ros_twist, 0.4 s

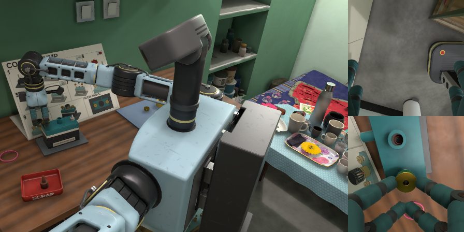R 621 -96 119, 0 -1 -100, -79 61 0, 18, tips 19 -17 131, 19 18 131, -19 5 130, -19 -6 130. L 337 472 221, 0 0 -100, 0 -100 0, 112, tips 19 66 131, 19 -66 131, -19 -66 131, -19 66 131. Base. Camera -160 576 811, 32 -78 -55, -89 -44 11

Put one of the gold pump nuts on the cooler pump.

right_twist: {linear: {x: 0.009, y: -0.011, z: 0.001}, angular: {x: 0.00, y: -0.01, z: -0.73}}
right_gripper: {position: 0.003}
right_thumb: {thumb_x: 0.000, thumb_y: 0.000, thumb_z: 0.000}
right_index: {index_x: 0.000, index_y: 0.000, index_z: 0.000}
right_middle: {middle_x: 0.000, middle_y: 0.000, middle_z: 0.000}
right_ring: {ring_x: 0.000, ring_y: 0.000, ring_z: 0.000}
left_twist: {linear: {x: 0.000, y: 0.000, z: 0.000}, angular: {x: 0.00, y: 0.00, z: 0.00}}
left_gripper: {position: 0.112}
left_thumb: {thumb_x: 0.000, thumb_y: 0.000, thumb_z: 0.000}
left_index: {index_x: 0.000, index_y: 0.000, index_z: 0.000}
left_middle: {middle_x: 0.000, middle_y: 0.000, middle_z: 0.000}
left_ring: {ring_x: 0.000, ring_y: 0.000, ring_z: 0.000}
cmd_vel: {linear: {x: 0.000, y: 0.000}, angular: {z: 0.000}}
